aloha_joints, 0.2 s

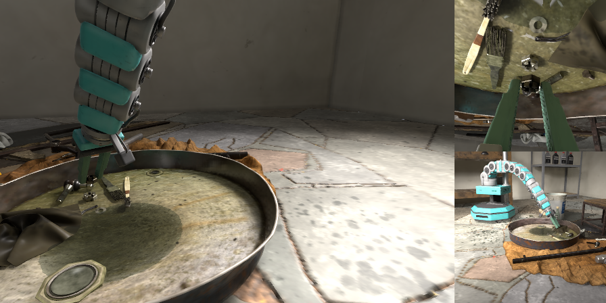R joints -77 30 7 11 37 4 -46, 355 786 93, 15 58 -80, -97 26 0, 24. Torso joints 107. Camera 21 289 307, 87 41 -29, 43 -90 1
[-1.340, 0.527, 0.123, 0.186, 0.643, 0.074, -0.804, 0.31, 0.107]

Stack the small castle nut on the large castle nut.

[-1.389, 0.551, 0.152, 0.153, 0.574, 0.096, -0.722, 0.00, 0.106]
